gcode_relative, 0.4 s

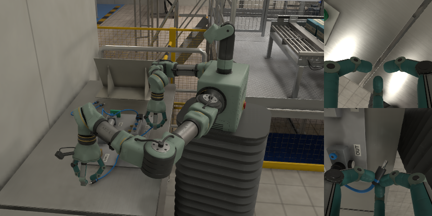R 322 53 128, 2 15 -99, -98 21 1, 7, tips 0 -14 133, 4 8 132, -8 8 131. L 371 560 189, 3 17 -99, 98 -18 0, 23, tips 0 19 133, 17 -10 133, -17 -10 133. Base. Camera -172 1264 912, 31 -83 -46, -93 -36 0

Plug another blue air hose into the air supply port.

T1 G91 G1 X0.3 Y1.3 Z-0.4 A0.0 B0.0 C0.0 S5.4
T2 G91 G1 X0.0 Y0.0 Z0.0 A0.0 B0.0 C0.0 S22.1
